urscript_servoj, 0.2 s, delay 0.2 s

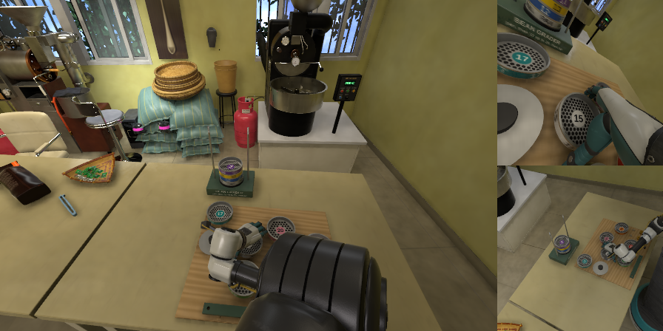R joints -19 23 105 -19 -95 103, 243 -458 24, -1 -7 -100, -12 -99 7, 96, tips 15 -29 113, 21 122 114, 4 123 115, -13 123 111, -28 118 92. Torso joints 453. Base. Head -62 38. Camera 30 -81 748, 37 -69 -62, -88 -47 0
servoj([-0.3367, 0.3955, 1.8359, -0.3268, -1.6531, 1.7953])
rq_move(0)
set_thumb([0.015, -0.029, 0.113])
set_index([0.021, 0.122, 0.114])
set_middle([0.004, 0.123, 0.115])
set_ring([-0.013, 0.123, 0.111])
set_little([-0.028, 0.118, 0.092])
set_torso([0.453])
set_base([0.000, 0.000, 0.0000])
set_head([-1.0785, 0.6714])

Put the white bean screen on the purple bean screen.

servoj([-0.3386, 0.3961, 1.8301, -0.3275, -1.6459, 1.7991])
set_ring([-0.013, 0.124, 0.111])
set_little([-0.028, 0.119, 0.090])
set_head([-1.0761, 0.6701])
